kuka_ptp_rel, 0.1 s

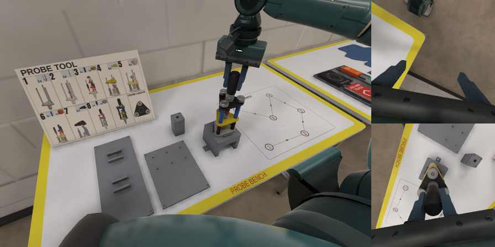R joints 115 67 -105 104 101 -95 87, 430 -345 1079, 0 0 -100, 78 63 0, 28. L joints 93 96 -99 136 -94 86 -123, 278 360 967, 0 0 -100, -29 96 0, 110. Torso joints 427. Base. Head -26 46. Camera 102 -35 1356, 63 -30 -72, -43 -90 0

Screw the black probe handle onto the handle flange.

R: PTP_REL {A1 -0.28, A2 0.02, A3 0.27, A4 -0.12, A5 -0.14, A6 0.00, A7 11.04}
R: GRIP(0.2)
L: PTP_REL {A1 -0.03, A2 0.02, A3 -0.04, A4 0.01, A5 -0.05, A6 -0.06, A7 -0.01}
